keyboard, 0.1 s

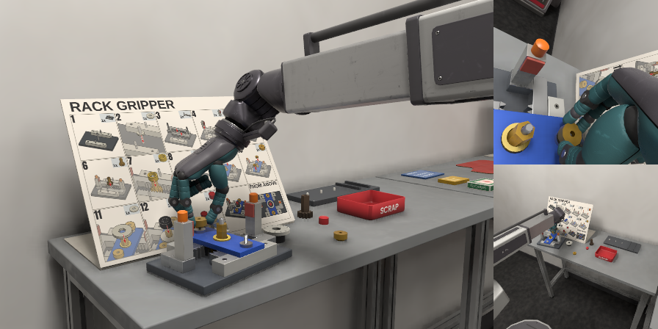R -80 211 741, 0 100 0, -95 0 -30, 17, tips 15 32 121, 24 63 123, 6 64 122, -8 28 65, -17 31 56. Camera 280, 0 16 99, 100 1 0

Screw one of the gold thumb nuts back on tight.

> e1 x15
